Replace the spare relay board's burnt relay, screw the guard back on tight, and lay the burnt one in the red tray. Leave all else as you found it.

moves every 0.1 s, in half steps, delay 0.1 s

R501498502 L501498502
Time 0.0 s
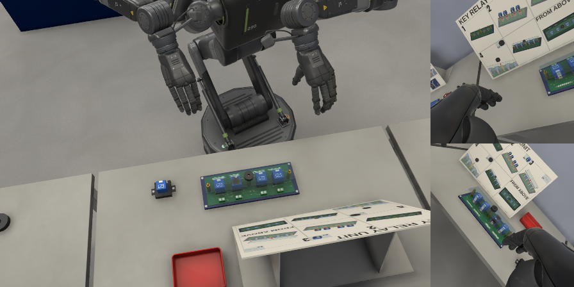C557 R468690413500600500545500411096t515488623i521606624m504606625r487607622l472604602e400646489 L550693409500600500455500589096t515512623i521394624m504394625r487393622l472396602e606659473

hold
Ri501500500r500489501l500498501
Ri502500500m501500500r500458494l502476507
Ri502500500m502500500r502437467l506446496
Rm502500500r503449447l507439468
Rr502477457l505461455
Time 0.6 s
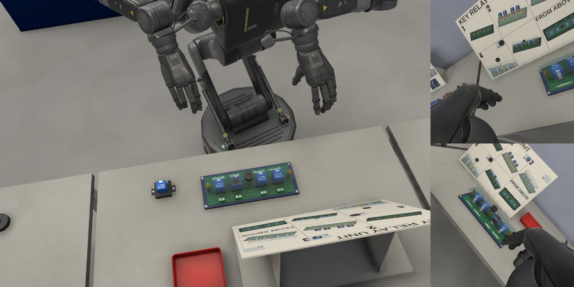C557 R468690413500600500545500411096t515488623i523605624m505606625r488550603l476563606e400646489 L550693409500600500455500589096t515512623i521394624m504394625r487393622l472396602e606659473

Rl501488464
Rr500500496l500500486
Rr500500498l501500496
Rr500500498l501500498
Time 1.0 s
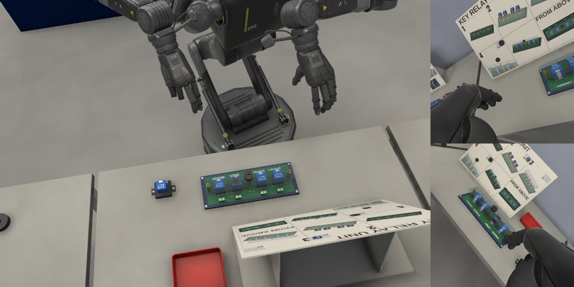C557 R468690413500600500545500411096t515488623i523606624m506606625r490540571l478538563e400646489 L550693409500600500455500589096t515512623i521394624m504394625r487393622l472396602e606659473

Rr500500498 Li501500500r500511501l500502501
Rr500500498 Li502500500m501500500r500542494l502524507
Rr500500498l500501499 Li502500500m502500500r502563467l506554496
Lr503551448l507561468
Rr500500498l500501499 Ll504537454
